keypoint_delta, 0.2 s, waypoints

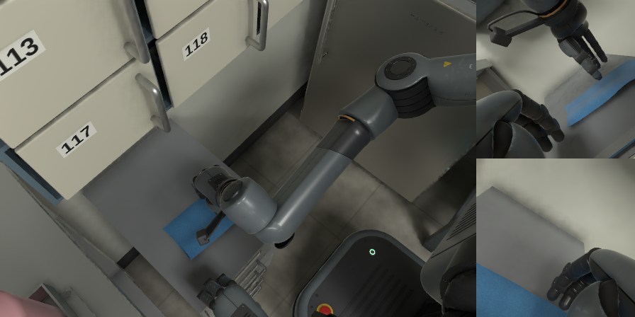R -62 845 314, 0 100 -1, -55 1 83, 36, tips 16 20 124, 26 73 125, 6 73 124, -15 73 121. L -24 841 115, -26 94 23, 68 35 -65, 36, tips 17 -20 124, 26 -73 125, 6 -73 124, -15 -73 121. Camera 1516, -1 90 44, 100 1 0

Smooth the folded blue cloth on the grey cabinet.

R497503492497502509506500503t500501500i500500500m500500500r500500500 L514510483490496514497494507t500500500i500500500r500501500
